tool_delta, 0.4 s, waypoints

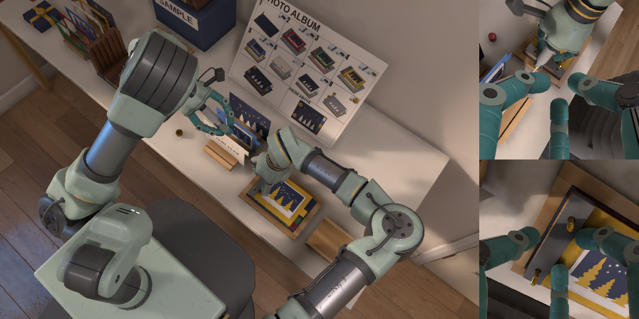R 97 957 386, -10 99 8, 75 13 -65, 36, tips 0 -28 147, 22 13 146, -22 13 145. L -17 767 442, 66 67 -34, 26 -63 -73, 19, tips 0 18 147, 15 -9 147, -15 -9 147. Base. Camera 1802, 2 91 42, 100 -2 0

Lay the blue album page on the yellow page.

R500499488500500500503t500500500i501500500m497501501 L500500500500500500501t500500500i500500500m500500500 B500500500
